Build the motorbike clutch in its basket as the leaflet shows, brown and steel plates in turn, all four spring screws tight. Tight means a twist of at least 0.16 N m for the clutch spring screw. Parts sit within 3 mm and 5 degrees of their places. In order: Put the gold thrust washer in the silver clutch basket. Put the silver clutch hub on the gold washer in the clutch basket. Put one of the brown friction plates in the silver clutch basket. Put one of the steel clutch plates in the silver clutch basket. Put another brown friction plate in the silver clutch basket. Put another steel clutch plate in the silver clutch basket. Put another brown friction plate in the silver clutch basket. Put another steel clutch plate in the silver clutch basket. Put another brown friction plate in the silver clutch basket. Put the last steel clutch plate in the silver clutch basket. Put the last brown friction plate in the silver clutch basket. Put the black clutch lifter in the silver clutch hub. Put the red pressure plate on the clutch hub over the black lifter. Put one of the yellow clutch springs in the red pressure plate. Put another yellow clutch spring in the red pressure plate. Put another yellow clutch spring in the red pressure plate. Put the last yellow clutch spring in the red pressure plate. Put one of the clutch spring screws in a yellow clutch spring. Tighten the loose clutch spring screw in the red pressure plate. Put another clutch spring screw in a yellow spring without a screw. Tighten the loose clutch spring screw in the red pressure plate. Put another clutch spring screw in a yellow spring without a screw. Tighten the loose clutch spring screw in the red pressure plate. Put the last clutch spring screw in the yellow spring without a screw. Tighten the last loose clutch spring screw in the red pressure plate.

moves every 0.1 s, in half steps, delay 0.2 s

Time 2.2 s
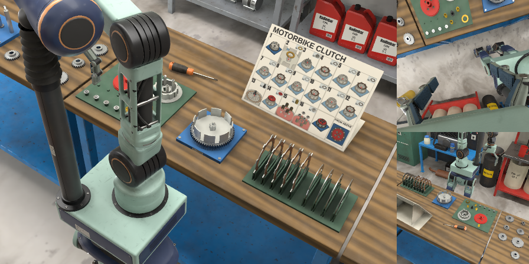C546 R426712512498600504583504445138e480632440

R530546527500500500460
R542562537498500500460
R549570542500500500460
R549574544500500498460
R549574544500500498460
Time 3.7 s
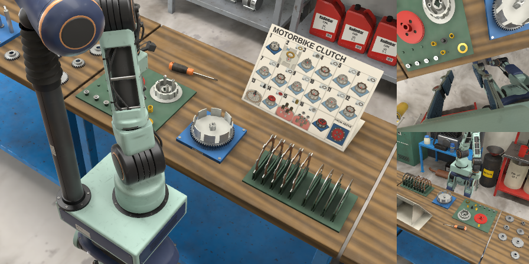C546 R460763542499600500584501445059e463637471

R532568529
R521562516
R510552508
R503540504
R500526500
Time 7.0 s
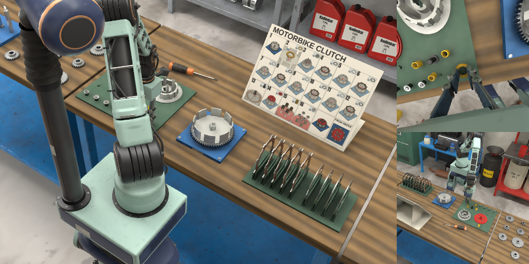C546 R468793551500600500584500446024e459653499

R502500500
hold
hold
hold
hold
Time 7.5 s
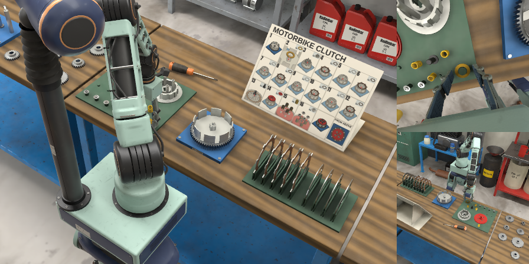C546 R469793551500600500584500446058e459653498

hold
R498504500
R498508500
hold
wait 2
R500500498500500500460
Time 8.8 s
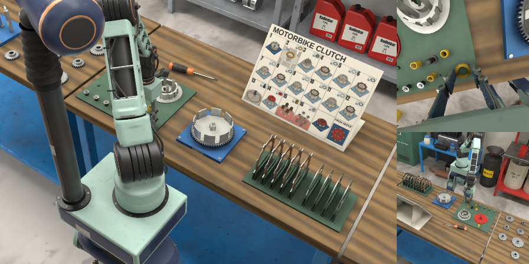C546 R468794550500600500584500446043e459653499

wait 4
R500472500
R502444500
R510426498
R522428496
R548442493
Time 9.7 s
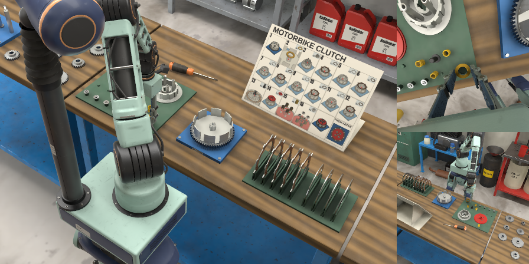C546 R469788550500600501584501446043e459650495

R573460488
R589478485
R592486483
R594488482e528498499
R595490484
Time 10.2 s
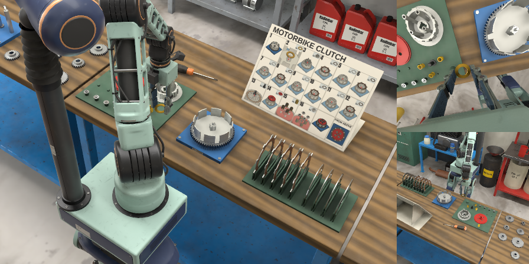C546 R484774548500600501584501446043e467643486

R597490484
R595490484
R595488484
R588492483
R573510486
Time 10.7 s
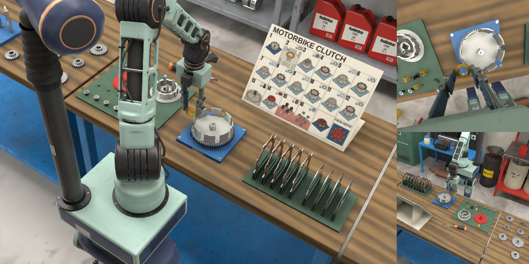C546 R512771543499600500584501446043e479643486

R548528493
R524534498
R508532499
R500522498
R498510500
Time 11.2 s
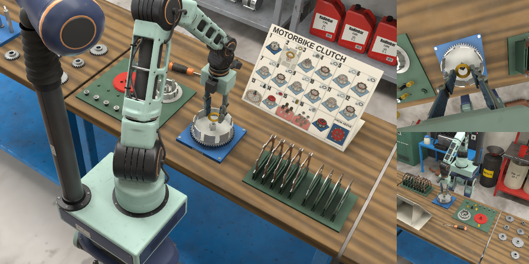C546 R527775540500600500584500446043e485646490

R500502500
R500500500
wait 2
R498502500
R496504503
R496508503
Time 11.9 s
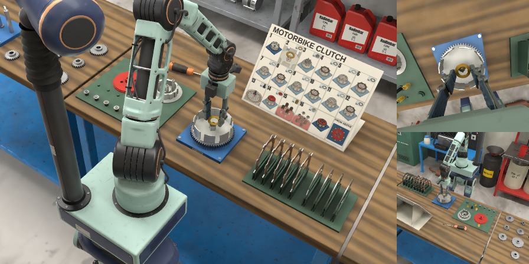C546 R527778540500600500584500446043e485647492

R498510500
R500512498
R500510500498500500500
R500510500
R500510500
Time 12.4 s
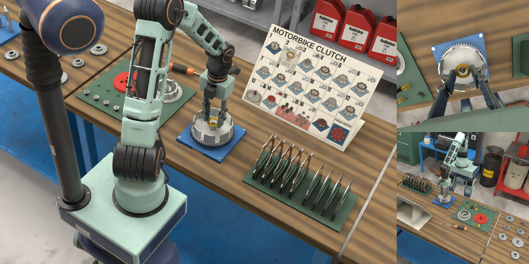C546 R526780540500600500584500446043e485648493

R500512500
R500512500
R500510500
R500510500
R500510500
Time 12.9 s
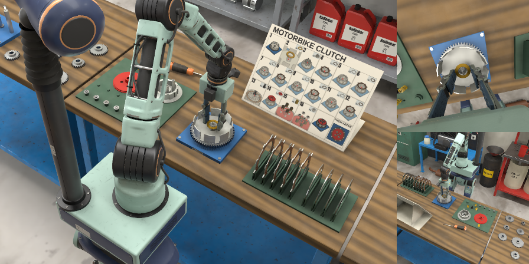C546 R526783540500600499584500446043e486649495

R500512500
R500512500
R500510500
R500508500
hold
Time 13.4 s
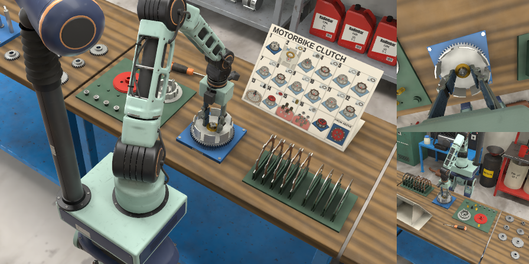C546 R526786540500600500584500446043e487651497

hold
hold
R500500500500500500515
R500500500500500500511
hold
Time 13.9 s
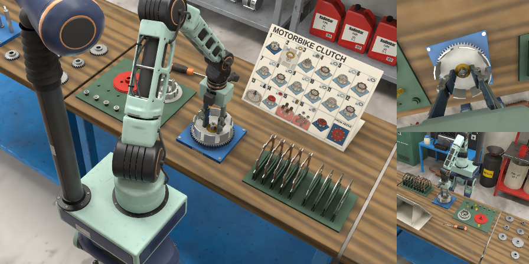C546 R526787540500600500584500446043e487651498

hold
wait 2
R500472500500500500540
R498442502500500500540
R485434517500500500540
R472442536500500500538
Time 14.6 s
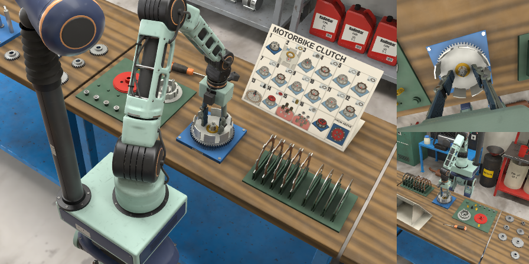C546 R526785540500600499584500446054e486650496

R456464557500502500500
R444484570e464514525
R435496577e464524535
R435498577
R439496575500502500500
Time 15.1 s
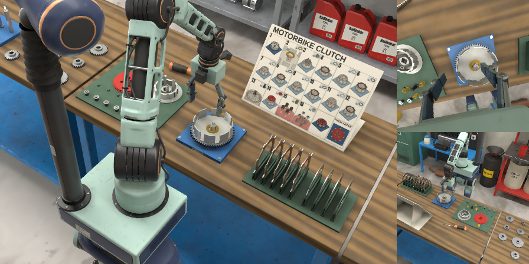C546 R517772552500600500584500445100e479648494

R439496577
R436498579
R437496577
R437496575502502500500
R439498575
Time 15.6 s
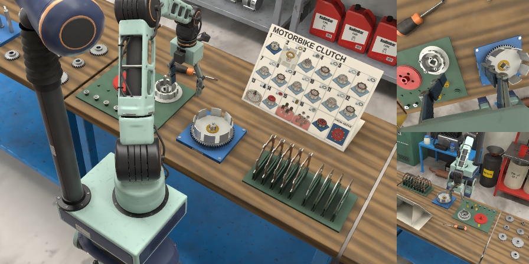C546 R497771575500600499583499445100e470658506

R445510567
R457524555
R473534531502500502500
R490536512
R500526502
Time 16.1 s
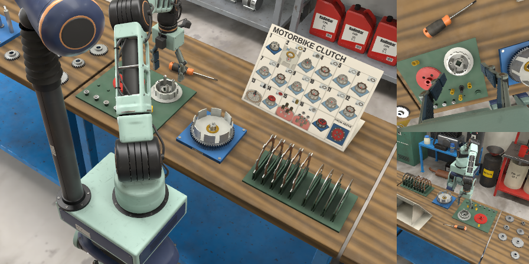C546 R484773592501600499583499444100e466668514

R502514500
hold
hold
hold
R500512500500498500500
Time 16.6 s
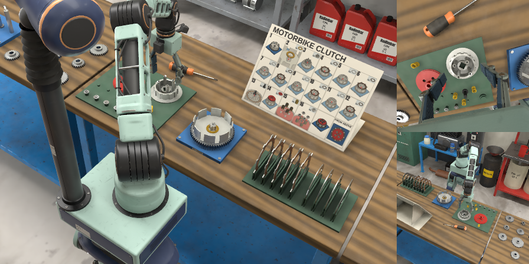C546 R483779593500600500583500444100e465671516

R500526500500496500500
R500532502500496500500
R500532502
R500532500e494516509
R500532500
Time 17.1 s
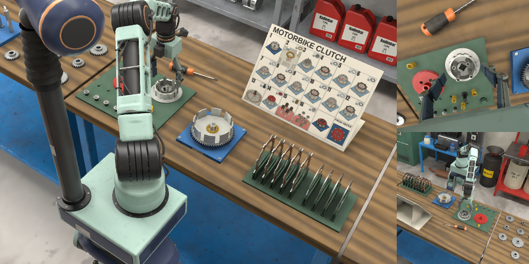C546 R483785593500600500584500446100e466673518

R500530498
R500526500
R500516500
R500508500
R500504500
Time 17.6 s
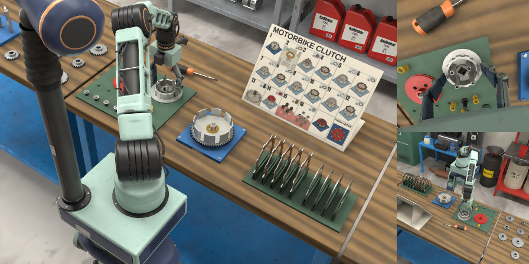C546 R483792593500600500584500446100e465677520

hold
R500500500
hold
R500498500500498500460
R500500500500498500460
R500500500500500500460
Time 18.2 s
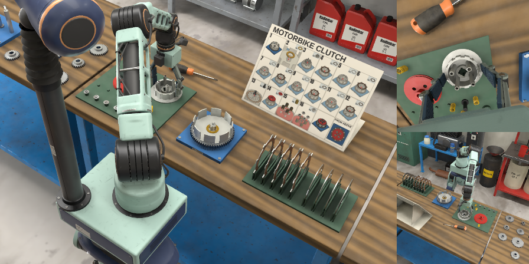C546 R483793593500600500584500446100e465677520

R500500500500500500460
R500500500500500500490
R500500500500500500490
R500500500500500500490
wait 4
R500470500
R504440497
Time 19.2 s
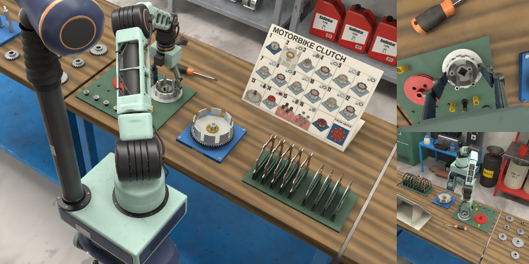C546 R483792594500600500584500446091e465677520

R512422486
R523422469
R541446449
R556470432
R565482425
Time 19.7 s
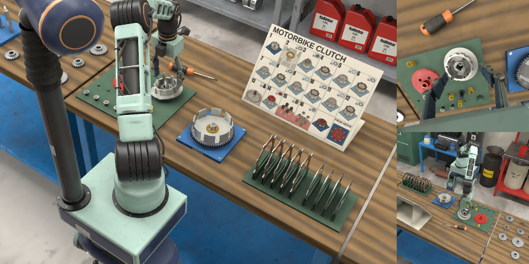C546 R485778590500600501584500446092e466667514

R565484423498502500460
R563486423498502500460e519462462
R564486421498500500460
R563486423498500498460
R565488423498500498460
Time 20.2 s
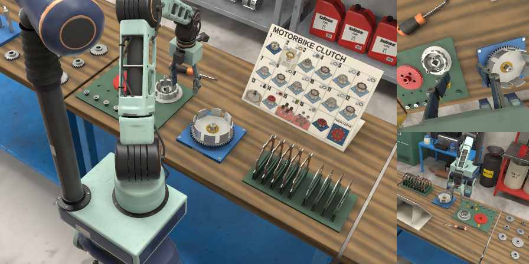C546 R504771568499600501584501446070e474652500

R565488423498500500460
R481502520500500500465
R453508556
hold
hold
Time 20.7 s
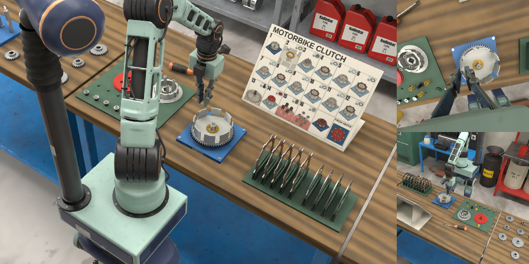C546 R514769556499600502584502446007e478648494

hold
R475500529500500500540
R453500556500500500540
R440498572500500500540
R436498581500500500540
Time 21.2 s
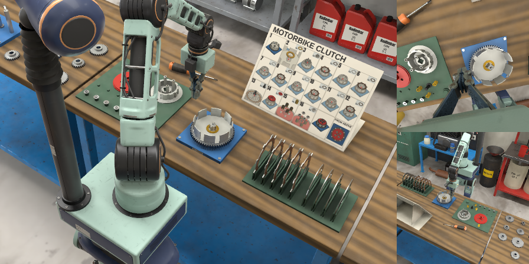C546 R509770562500600501584500446000e476650497

R432498584500498500540
R430500584500498500540e468546545
R437510577500500500540e472550544
R447522565502500502535e481550540
R469534540
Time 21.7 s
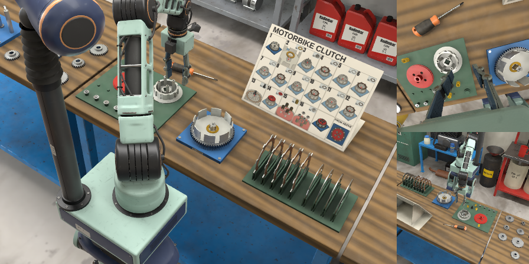C546 R491769583500600500584500446065e468660508

R486538515
R498528502
R502512502
hold
hold
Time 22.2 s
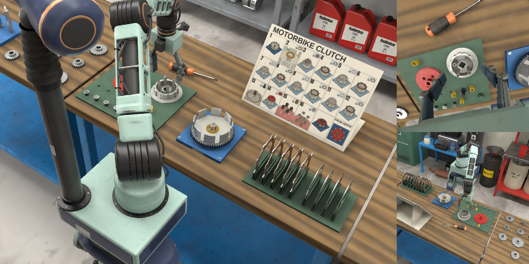C546 R483777593500600500584500446100e466669515

hold
R498514498
R496528499500500498500
R496536499
R498534500500502500500
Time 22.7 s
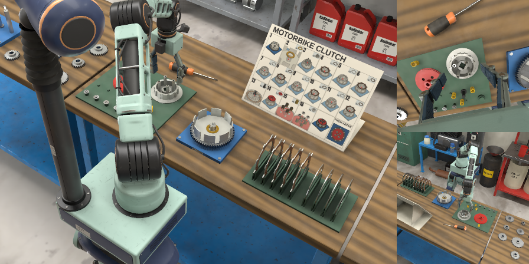C546 R483779593500600500584501446100e466670516

R500534500
R500534500500500500500
R500532498
R500526500
R500518500
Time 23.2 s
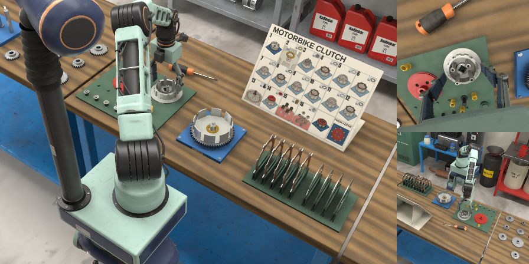C546 R483789593500600500584500446100e465674519

R500508500
hold
R502500500
hold
hold
R500500500500500500460
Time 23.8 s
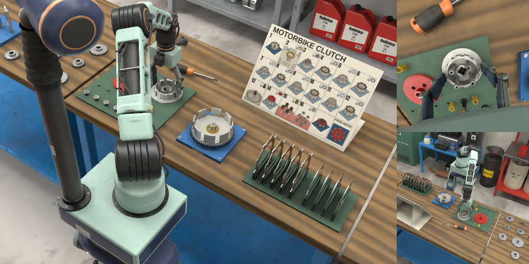C546 R483792593500600500584500446100e465676520

R500500500500500500460
R500500500500500500460
R500500500500500500460
R502502500500500500490
R502502500500500500490
R502502500500500500490
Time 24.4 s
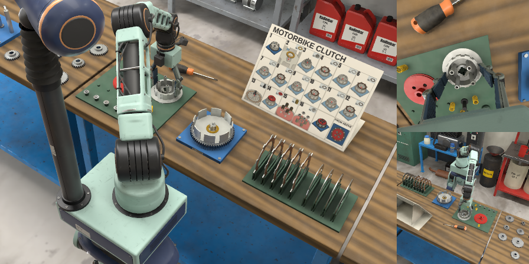C546 R483792593500600500584500446091e465676520

hold
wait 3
R502472500
R504442497
R514420485
R523422469500500500500
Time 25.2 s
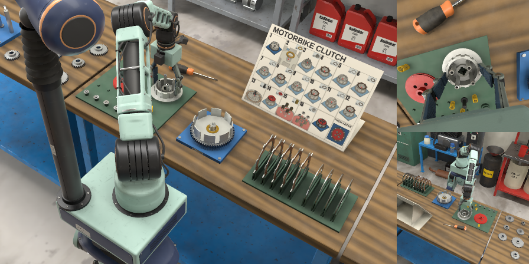C546 R483789593500600500584500446091e466675519

R539442450
R555466433
R563478423
R563482423
R563484423e519462462
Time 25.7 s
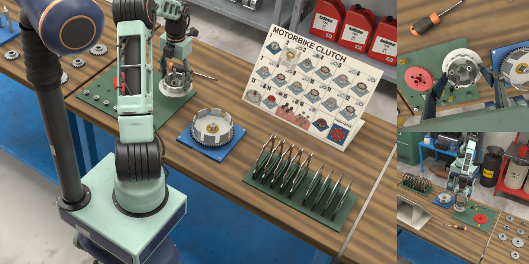C546 R493774580500600501584500446091e469661509

R563484423
R563484423
R563484423
R563484423
R563486423
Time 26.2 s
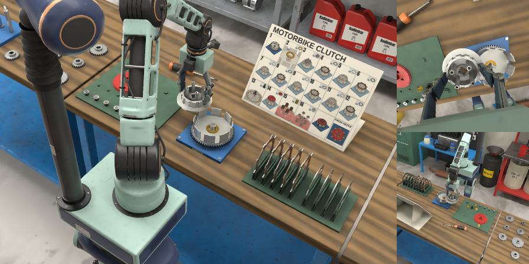C546 R511770559500600501584501446091e476650497

R556496432498500500500
R545510445
R527524469
R508528488
R500520498
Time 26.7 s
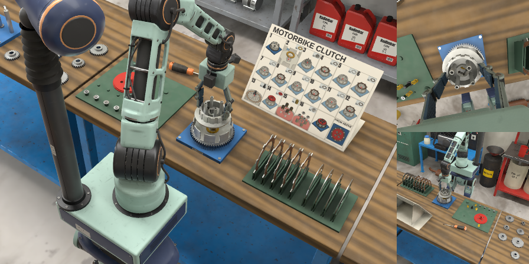C546 R526770541500600500584500446091e483644488

R500510500
hold
R500498500
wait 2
R500500500
R500504498
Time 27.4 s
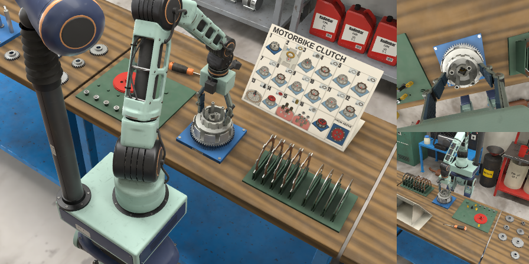C546 R526774541500600500584500446091e484646490

R500508498
R500510500
R500508500
R498508500
R498508498
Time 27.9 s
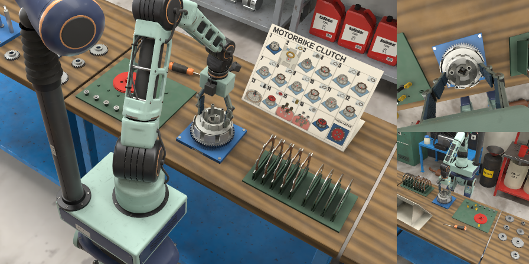C546 R526777540500600500584500446091e485646491

R500508500
R502508500
R500508500
R500508500
R500508500
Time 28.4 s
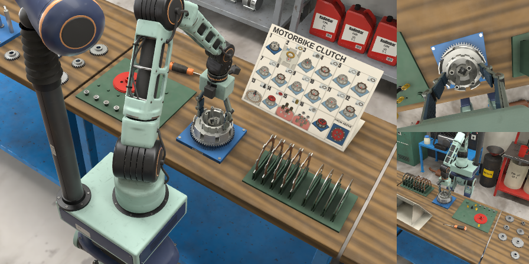C546 R526780540500600500584500446091e486648493

R500508500
R500508500
R500508500
R500510500
R500508500
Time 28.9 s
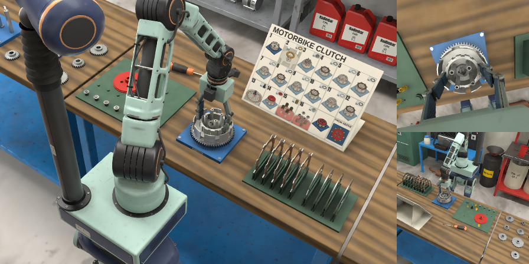C546 R526783540500600500584500446091e486649495

hold
R500498500
hold
hold
hold
hold
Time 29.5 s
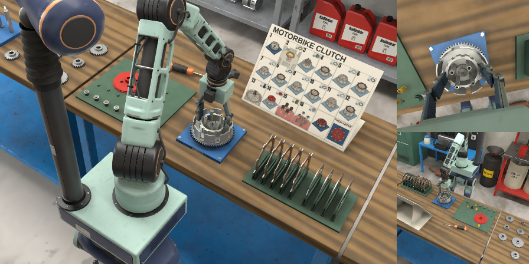C546 R526784540500600500584500446091e486649495

hold
R500500500500500500514
R500500500500500500506
R500500500
hold
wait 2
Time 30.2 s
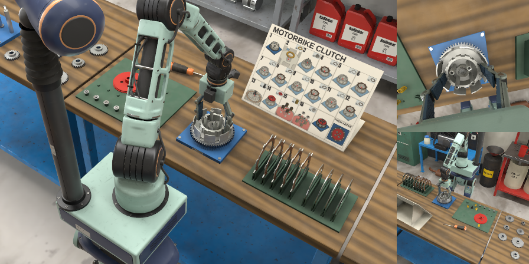C546 R526784540500600500584500446097e486649495

R500470500
R500440500500498500500
R500424500500484500500
R500426500500468500500
R500432502500448500500
R502442502498434500500
